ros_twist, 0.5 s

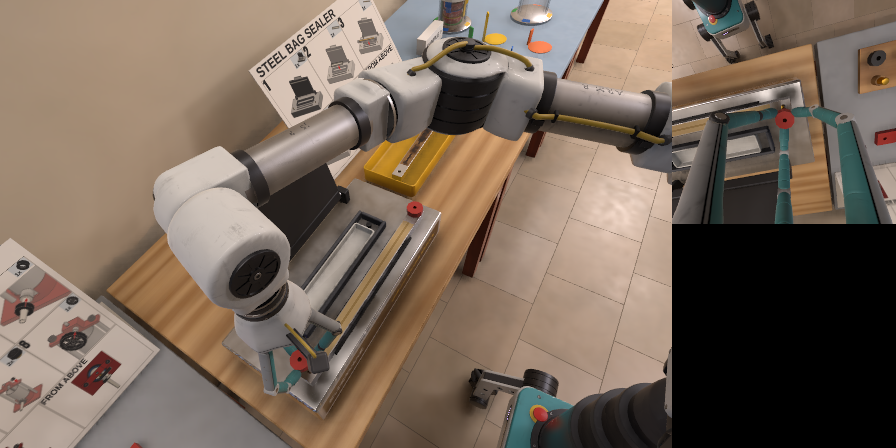R 515 205 982, 0 0 -100, 75 66 0, 24, tips 0 -18 199, 17 10 199, -15 9 199. Base. Camera 322 304 1532, 38 -48 -79, -87 -47 -13

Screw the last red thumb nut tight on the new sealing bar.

twist: {linear: {x: -0.008, y: 0.001, z: 0.000}, angular: {x: 0.01, y: 0.01, z: 0.09}}
gripper: {position: 0.009}
thumb: {thumb_x: 0.000, thumb_y: 0.000, thumb_z: 0.000}
index: {index_x: 0.000, index_y: 0.000, index_z: 0.000}
middle: {middle_x: 0.000, middle_y: 0.000, middle_z: 0.000}
cmd_vel: {linear: {x: 0.000, y: 0.000}, angular: {z: 0.000}}
